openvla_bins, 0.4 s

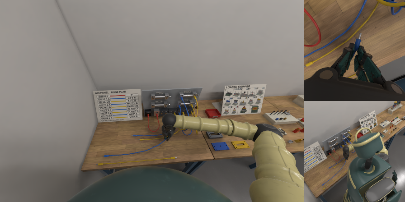R 120 271 769, 7 68 73, 75 45 -48, 12. Head 6 43. Camera 811, 0 -73 -68

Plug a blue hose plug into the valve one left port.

128 103 148 128 87 89 0 128 128
